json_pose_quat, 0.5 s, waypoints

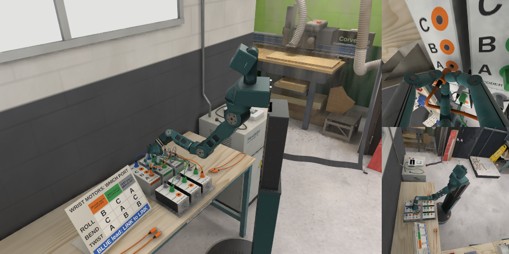R 590 -37 156, 8 54 -84, -93 -27 -27, 12, tips 0 -17 152, 7 4 148, -16 9 152. Base. Camera -25 1326 1252, 22 -85 -48, -97 -24 -2
{"arm": {"position": [0.590, -0.037, 0.156], "rotation": [0.257, -0.787, 0.547, 0.126], "gripper": 0.012, "thumb": [0.000, -0.017, 0.152], "index": [0.007, 0.004, 0.148], "middle": [-0.016, 0.009, 0.152]}, "base": [0.000, 0.000, 0.000]}

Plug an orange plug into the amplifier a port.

{"arm": {"position": [0.590, -0.041, 0.154], "gripper": 0.001, "thumb": [0.000, -0.004, 0.146], "index": [0.002, 0.002, 0.146], "middle": [0.000, 0.000, 0.144]}}
